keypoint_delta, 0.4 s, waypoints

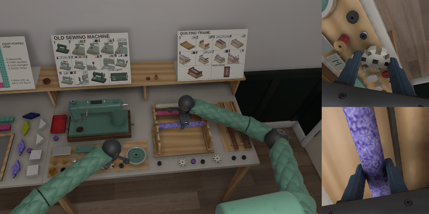R 179 1299 892, -1 100 0, -11 0 99, 33. L -220 1265 614, -18 98 11, -52 0 -85, 44. Base. Camera 1391, 3 78 62, 100 -4 0

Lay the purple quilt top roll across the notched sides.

R499500499504501487500500517 L499500500506501508496501492 B500500500
